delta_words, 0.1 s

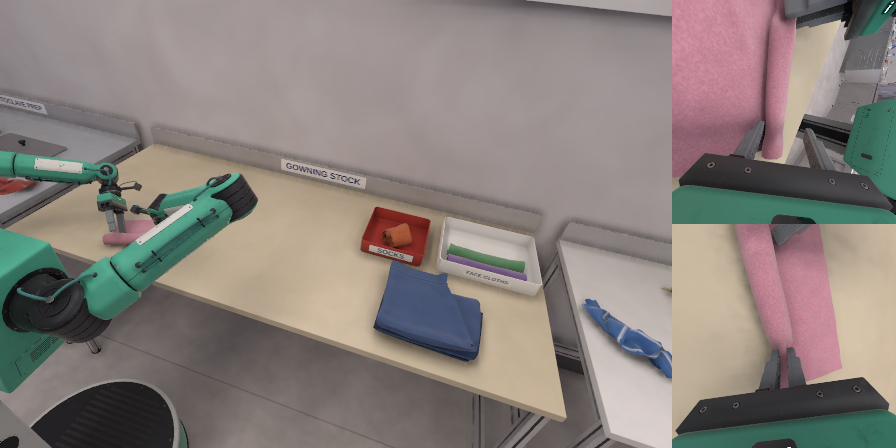R -553 873 980, -28 88 37, -6 -41 91, 10. L -720 851 975, 31 65 -70, 4 -74 -67, 58. Base. Camera 901, 4 62 78, 100 -7 0

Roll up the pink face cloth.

R right 1 away 1 tipnear 5 close 3 L left 1 up 3 away 7 tipaway 6 tipleft 1 B500500500
